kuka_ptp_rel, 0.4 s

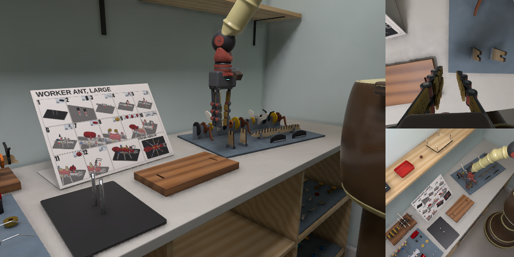R joints -41 18 52 75 1 34 27, 460 379 136, 0 1 -100, 23 -97 -1, 30. Torso joints 352. Base. Camera -431 849 338, 90 -36 -23, -37 -93 0

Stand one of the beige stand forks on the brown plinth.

PTP_REL {A1 6.07, A2 0.10, A3 0.24, A4 0.47, A5 -0.14, A6 -0.87, A7 -3.74}
